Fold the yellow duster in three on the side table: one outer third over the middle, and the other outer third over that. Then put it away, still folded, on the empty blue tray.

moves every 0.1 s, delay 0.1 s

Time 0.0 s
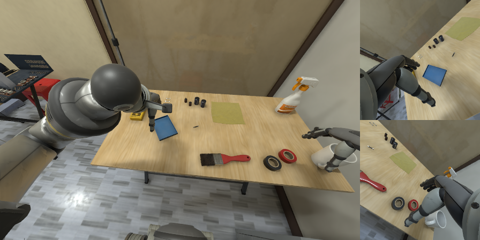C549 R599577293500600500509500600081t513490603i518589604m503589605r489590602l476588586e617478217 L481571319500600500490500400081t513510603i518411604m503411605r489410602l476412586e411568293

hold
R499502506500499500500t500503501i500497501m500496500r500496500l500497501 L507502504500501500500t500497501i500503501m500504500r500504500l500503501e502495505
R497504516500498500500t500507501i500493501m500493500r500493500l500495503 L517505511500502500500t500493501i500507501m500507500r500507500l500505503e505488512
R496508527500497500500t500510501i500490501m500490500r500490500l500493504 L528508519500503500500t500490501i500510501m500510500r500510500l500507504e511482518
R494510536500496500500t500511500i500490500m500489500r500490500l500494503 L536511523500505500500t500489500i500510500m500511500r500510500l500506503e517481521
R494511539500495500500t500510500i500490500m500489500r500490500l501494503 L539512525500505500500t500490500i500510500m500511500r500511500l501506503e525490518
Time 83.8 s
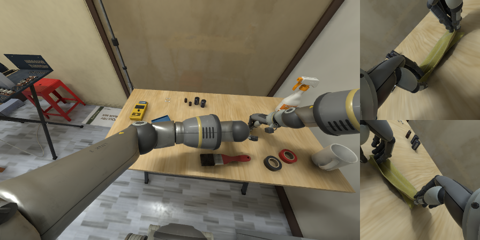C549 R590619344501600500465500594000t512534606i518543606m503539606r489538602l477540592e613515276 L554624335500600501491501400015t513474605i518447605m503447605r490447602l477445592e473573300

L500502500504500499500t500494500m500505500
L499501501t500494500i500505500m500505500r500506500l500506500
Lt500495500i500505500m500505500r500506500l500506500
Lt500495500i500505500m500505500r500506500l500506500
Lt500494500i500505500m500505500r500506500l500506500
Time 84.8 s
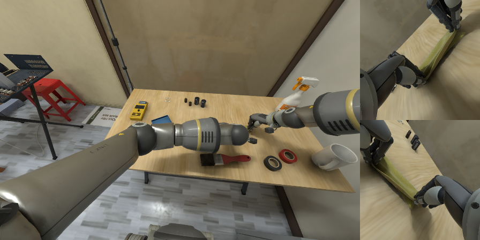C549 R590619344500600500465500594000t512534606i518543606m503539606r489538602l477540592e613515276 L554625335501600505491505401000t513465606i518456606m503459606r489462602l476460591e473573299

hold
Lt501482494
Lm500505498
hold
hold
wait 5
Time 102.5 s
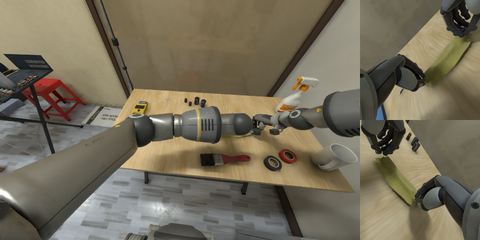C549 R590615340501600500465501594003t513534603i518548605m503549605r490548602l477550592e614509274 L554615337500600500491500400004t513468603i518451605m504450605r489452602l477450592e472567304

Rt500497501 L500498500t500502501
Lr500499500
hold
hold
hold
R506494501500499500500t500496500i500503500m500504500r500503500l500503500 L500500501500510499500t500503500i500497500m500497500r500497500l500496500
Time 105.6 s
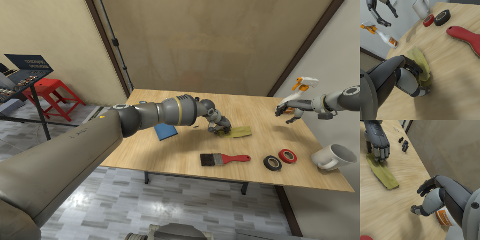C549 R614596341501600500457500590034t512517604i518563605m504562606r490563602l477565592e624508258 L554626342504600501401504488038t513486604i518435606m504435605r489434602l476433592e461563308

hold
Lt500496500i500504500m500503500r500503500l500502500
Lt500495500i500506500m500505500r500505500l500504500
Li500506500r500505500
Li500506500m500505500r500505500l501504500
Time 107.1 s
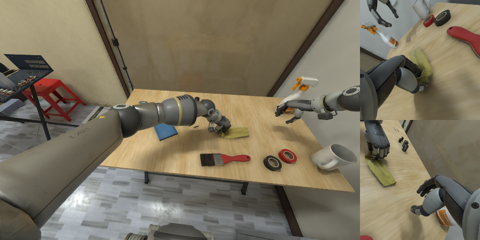C549 R614596341501600500457500590034t512517604i518563605m504562606r490563602l477565592e624508258 L554626342505600501401505488008t512474604i518455606m504452605r489453602l477451592e461563308

Lt500495500i499502499m500505500r500505500l500506500
Lt500493499m500505500r500505500l500506499
Lt500492499r500505500
Lt501495499m500499500
Lt501490497i500505498m500501499
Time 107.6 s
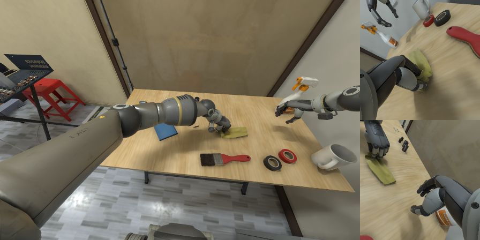C549 R614596341501600500457500590034t512517604i518563605m504562606r490563602l477565592e624508258 L554626342505600501401505488003t512472605i517456606m503457605r489461603l476459591e461563308

Lt502485495i500508498m500503499
Lt502482494i499510497m500504499
hold
hold
hold
L498493500e497492505
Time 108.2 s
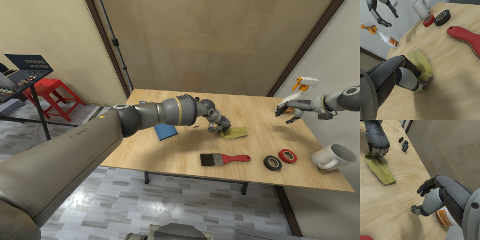C549 R614596341501600500457500590034t512517604i518563605m504562606r490563602l477565592e624508258 L554626342504600501401505488000t511470605i517457606m503457605r489462602l476460591e461563308

L498477500e493484509
L499460501500499500500m501504498e490477510
L499451500500497500500e489473510
L498454500500490500500
L497461501499484500500m500504498
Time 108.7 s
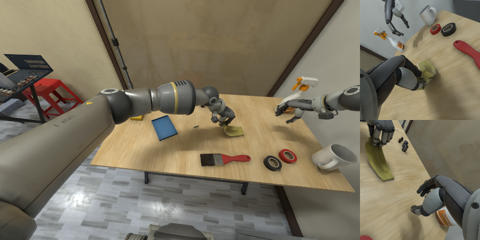C549 R614596341501600500457500590034t512517604i518563605m504562606r490563602l477565592e624507258 L553607342504600501401504484000t512469605i517457606m504457605r489462602l476460591e457554312

L496464502499482500500
L494464502500482500500
L490465503500481500500
L485467505500481500500e488479504
L480472508500481500500
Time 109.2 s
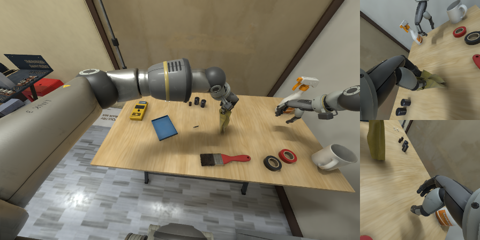C549 R614596341501600500457500590034t512517604i518563605m504562606r490563602l477565592e624508258 L548585343503600502415504448000t511469605i517457606m503457605r489462602l476460591e449540316

L475477509499482500500
L470484510499482500500
L466491512500482500500
L465496512500481500500e477495497
L465500512500481501500
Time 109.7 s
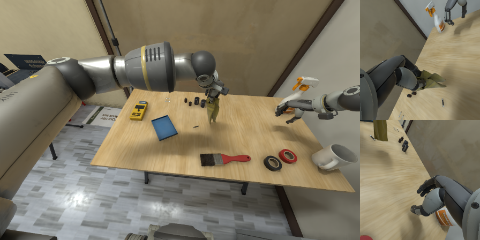C549 R614596341501600500457500590034t512517604i518563605m504562606r490563602l477565592e624507257 L531577349503600503439504421000t511469605i517457606m503457605r489462602l476460591e437535315

L465502512500482501500
L465503512500482500500
L465502512500482500500
L465501512500482500500e483498495
L466501512500481500500e484497495
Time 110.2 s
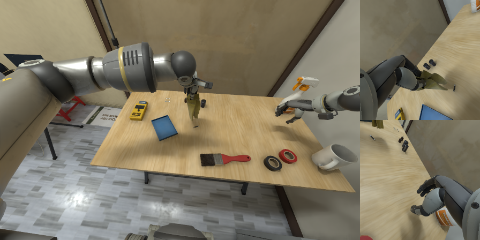C549 R614596341501600500457500590034t512517604i518563605m504562606r490563602l477565592e624507257 L511578356501600504470504405000t511469605i517457606m503457605r489462602l476460591e426535312

L465502513500481501500e486499495
L465503513499482501500e486500494
L465502512500482500500e486500494
L465501512500481500500e487500495
L465502512500481500500e489500495
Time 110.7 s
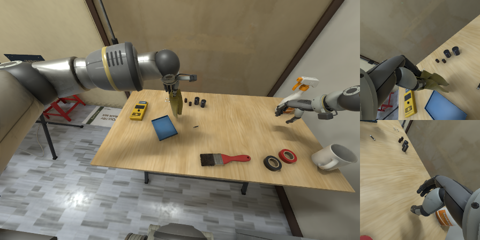C549 R614596341501600500457500590034t512517604i518563605m504562606r490563602l477565592e624508258 L492579363500600504506504400000t511469605i517457606m503457605r489462602l476460591e418535309

L465501513500482500500
L466501512500482501500
L470502510500484501500
L476502509500487500500
L483501506500491500500
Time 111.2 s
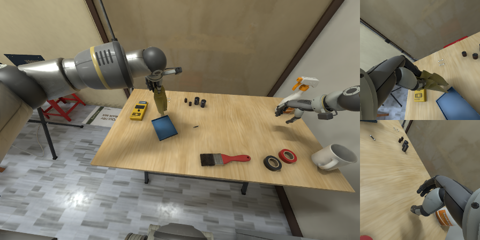C549 R614596341501600500457500590034t512517604i518563605m504562606r490563602l477565592e624508258 L476580368498600503534504406000t511469605i517457606m503457605r489462602l476460591e414536307

L488500504500494500500
L494500502
hold
hold
hold
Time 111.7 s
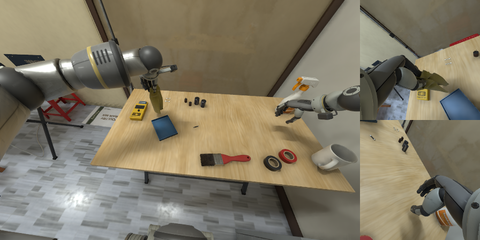C549 R614596341501600500457500590034t512517604i518563605m504562606r490563602l477565592e624508258 L471580370498600503541504409000t511469605i517457606m503457605r489462602l476460591e413536306

hold
hold
hold
hold
hold
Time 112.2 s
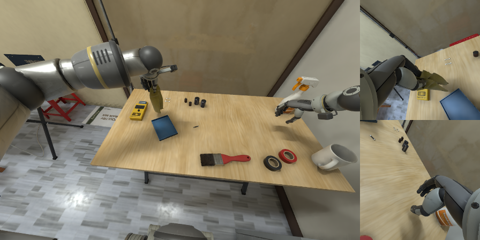C549 R614596341501600500457500590034t512517604i518563605m504562606r490563602l477565592e624508258 L471580370498600503541504409000t511469605i517457606m503457605r489462602l476460591e413536306

hold
hold
hold
hold
hold
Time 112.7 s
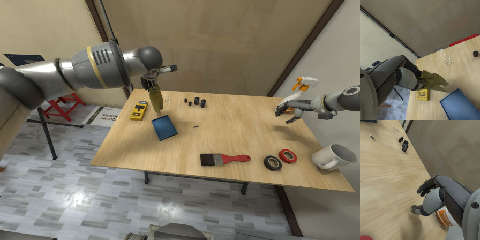C549 R614596341501600500457500590034t512517604i518563605m504562606r490563602l477565592e624508258 L471580370498600503541504409000t511469605i517457606m503457605r489462602l476460591e413536306

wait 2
L499504503500494500500
L499508505500489500500e510501505
L499512504500486501500
L499513503501484501500
L499515501502484501500
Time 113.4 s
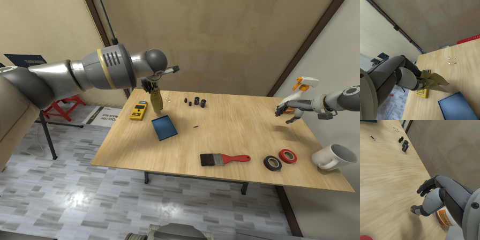C549 R614596341501600500457500590034t512517604i518563605m504562606r490563602l477565592e624508258 L471584371497600503556504417000t511469605i517457606m503457605r489462602l476460591e416537308

L501515498503486501500
L505516490506496503500
L508517482509508505500
L509519477509513506500e491507495
L510520476509513506500e494507496
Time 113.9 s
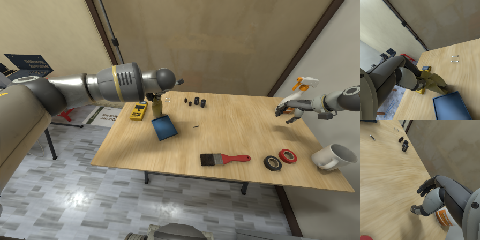C549 R614596341501600500457500590034t512517604i518563605m504562606r490563602l477565592e624508258 L473593366492599514561516422000t511469605i517457606m503457605r489462602l476460591e420543308

L511522476509513506500
L511523475508512507500
L511523475508509507500
L512524475508506506500
L511525475508503504500e514518500
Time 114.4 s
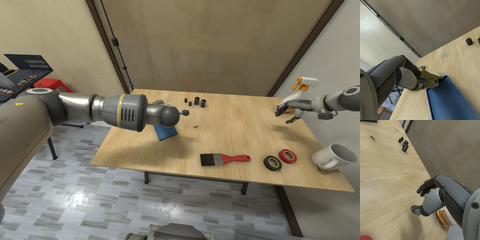C549 R614596341501600500457500590034t512517604i518563605m504562606r490563602l477565592e624508258 L480606352484593534539538416000t511468605i517457606m503457605r489462602l476460591e420551306

L511524476508501504500e517519500
L511524476508500504500e519521499
L510524477508500503500
L508519482506500502500
L506513488504500502500
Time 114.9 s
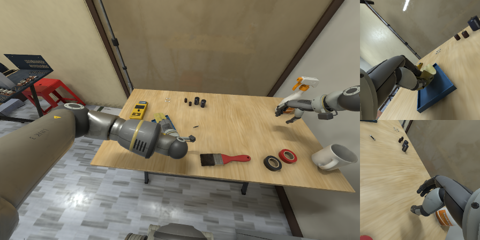C549 R614596341501600500457500590034t512517604i518563605m504562606r490563602l477565592e624508258 L485618340479586547536552422000t511468605i517457606m503457605r489462602l476460591e430562305

L503506494
hold
hold
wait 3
L499500500
hold
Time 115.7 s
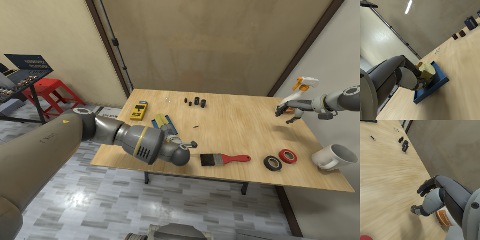C549 R614596341501600500457500590034t512517604i518563605m504562606r490563602l477565592e624508258 L486620338478585549535553423000t511468605i517457606m503457605r489462602l476460591e431564305

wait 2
Lt502488495i500507497m500502498r500498500l500499501
Lt502497498i500499499m500496500r500494500l499493501
Lt501507500i500489501m500490500r499487500l500485501
Lt501511500i500487500m500487500r500482500l500486500
Lt501511501i500487499m500489500l501488499
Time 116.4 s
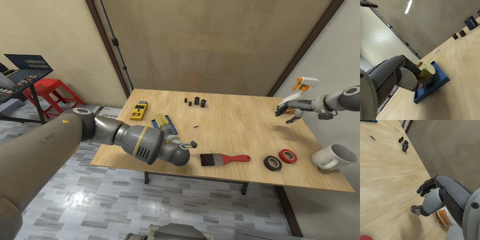C549 R614596341501600500457500590034t512517604i518563605m504562606r490563602l477565592e624508258 L486620338478585549535553423008t512471604i517451606m503450605r489453602l476449593e431564305

Lt500506500i500494499m500494500l501494499
Lt500502500l501496500
hold
L501495497
L505486492499501500500e493510492
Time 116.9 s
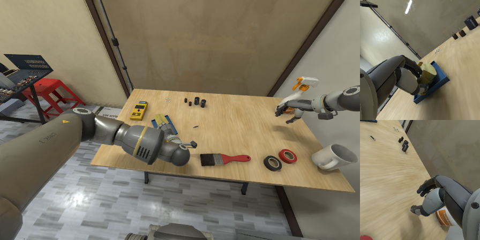C549 R614596341501600500457500590034t512517604i518563605m504562606r490563602l477565592e624508258 L486620338478585549535553423025t513479604i517442605m503442605r489442602l477440592e431564305

L506477490496500498500e484528477
L504473490492499496500e482539468
L503471492490500495500e490543463
L504471494489501495500e503548458
L503469495489500495500e521551453
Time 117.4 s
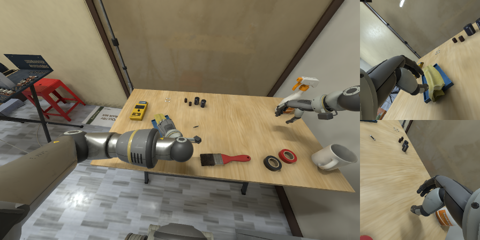C549 R614596341501600500457500590034t512517604i518563605m504562606r490563602l477565592e624508258 L489606333483592537538540417025t513479604i517442605m503442605r489442602l477440592e426585287

L501473495490500496500e534546456
L500479497492500497500e538534464
L500487499494500498500e530520477
L500495499e514508490
hold
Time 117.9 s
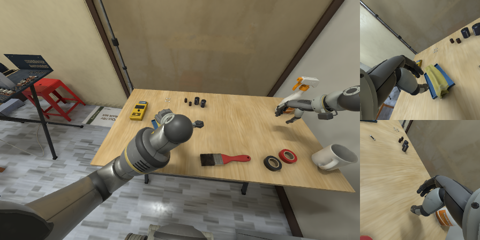C549 R614596341501600500457500590034t512517604i518563605m504562606r490563602l477565592e623508258 L489595331490597521540524411025t513479604i517442605m503442605r489442602l477440592e441600272

hold
hold
hold
L500511507497499498500t500498500i500501500m500501500r500502500l500501500e504504493
L500524513493499497500t500495500i500504500m500505500r500506500l500505500
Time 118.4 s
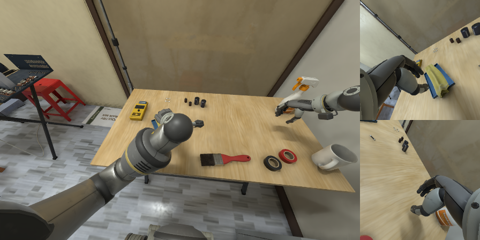C549 R614596341501600500457500590034t512517604i518563605m504562606r490563602l477565592e624508258 L489597332491598520541522411024t513479604i517442605m503442605r489442602l477440592e442601271

L500534513491500496500i500504500
L500537512491500495500t500496500i500505500m500505500l500505500
L501534508492500496500i500501500m500501500
L501527503495500498500t500493498i500503499m500501499
L501523499498500499500t500499500i500501500m500501500
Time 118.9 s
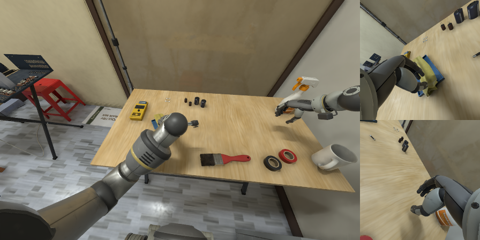C549 R614596341501600500457500590034t512517604i518563605m504562606r490563602l477565592e624508258 L490615336497600505542506409013t513472604i517447605m503447605r489448602l477447592e443603266

L501519498t500498500i500502500
L501514498t500495499i500503499m500502500
L501510498t500501500i501500500m500499500
L501505499t500503501i500499501m500500501
Lm500499500
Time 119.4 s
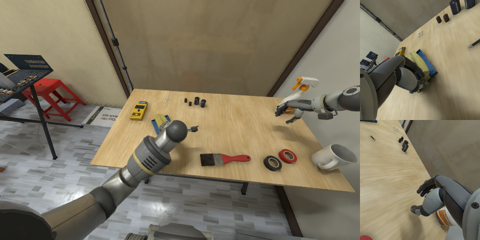C549 R614596341501600500457500590034t512517604i518563605m504562606r490563602l477565592e624508258 L490622336498600505542505409008t513470603i518449605m503448605r489448602l477447592e443604263

hold
hold
L500489500e498498506
L500477499
L499465498
L497457496500501500500
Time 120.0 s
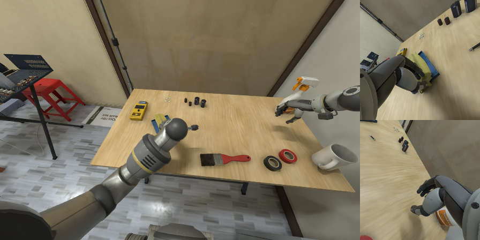C549 R614596341501600500457500590034t512517604i518563605m504562606r490563602l477565592e624508258 L490617335498600505542505409012t513473605i517448606m503448605r489448602l477447592e443603265

L491454494499504500500
L484457492498506500500e499496508
L474464491499509500500e508505492
L466471489499510500500e517511479
L459479489498510500500e511509479
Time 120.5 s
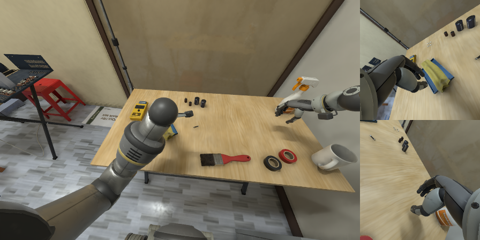C549 R614596341501600500457500590034t512517604i518563605m504562606r490563602l477565592e624508258 L481593331499600504531504405012t513473605i517448606m503448605r489448602l477447592e447604265

L455485491498511500500e501506484
L453491492498511500500e491504488
L454495492498510500500e479501491
L463496494499508500500e471499494
L474497496500506500500e476498496
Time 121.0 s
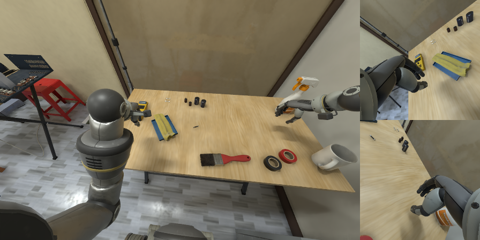C549 R614596341501600500457500590034t512517604i518563605m504562606r490563602l477565592e623508258 L458587326500600500513500401012t513473605i517448606m503448605r489448602l477447592e443606259

L486499498
hold
hold
hold
Lt500503500i500497500m500497501r500497500l500496500
Lt500507500i500493500m500494501r500494500l500493500
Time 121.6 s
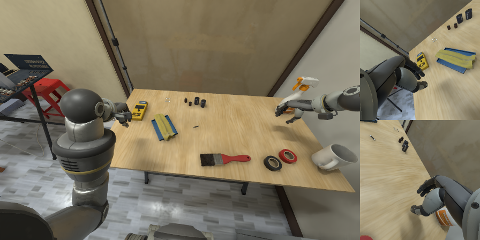C549 R614596341501600500457500590034t512517604i518563605m504562606r490563602l477565592e624508258 L451586325500600500508500400013t513473605i517448606m503448605r489448602l477447592e437605258

Lt500510500i500490500m500491500r500492500l501492500
Lt500511500i500489500m500490500r500491500l500490500
Lm500492500r500492500l500492500
hold
hold
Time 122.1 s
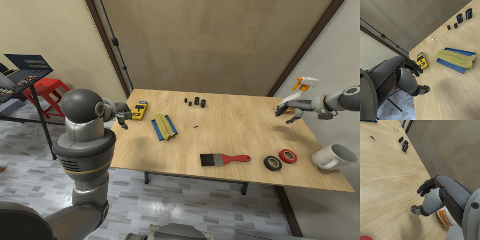C549 R614596341501600500457500590034t512517604i518563605m504562606r490563602l477565592e624508258 L451586325500600500508500400037t513485605i518436606m503436605r489437602l477434592e437605258

hold
hold
hold
hold
hold
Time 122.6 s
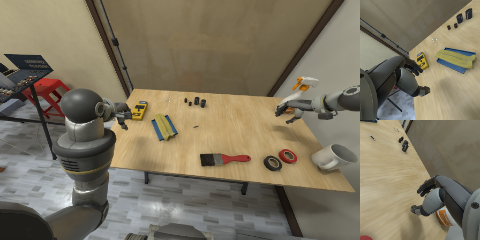C549 R614596341501600500457500590034t512517604i518563605m504562606r490563602l477565592e624508258 L451586325500600500508500400040t513487605i518435606m503434606r489434602l477433592e437605258

hold
hold
hold
hold
hold
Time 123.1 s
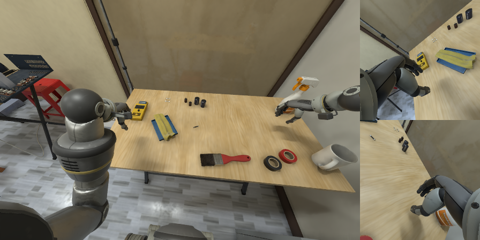C549 R614596341501600500457500590034t512517604i518563605m504562606r490563602l477565592e624508258 L451586325500600500508500400040t513487605i518435606m503434606r489434602l477433592e437605258

done
